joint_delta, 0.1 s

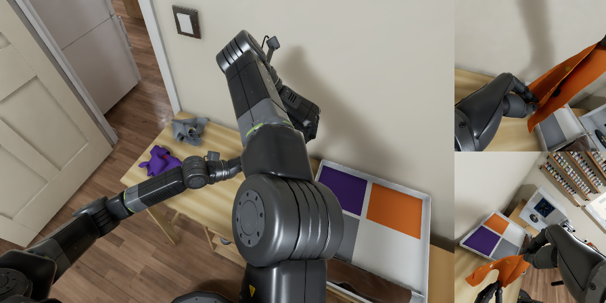R joints 122 -16 -138 36 112 -115 119, 556 -82 1172, 0 -18 -98, -1 -98 18, 0, tips 16 41 125, 25 51 126, 7 45 124, -10 43 56, -22 41 51. L joints 40 24 -45 96 52 -31 71, 547 -41 987, 3 -95 -31, -100 -3 0, 0, tips 15 -39 125, 25 -48 125, 7 -49 126, -9 -41 57, -21 -40 52. Torso joints 312. Base. Camera 182 -123 1613, 50 31 -81, 47 -88 -5

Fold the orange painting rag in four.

R527522515575495537513500t500514495i498493498m499495498r500500500l501499501 L510514502514495472505500t501484494i497506498m499507497r499499499l500500500 B500500500
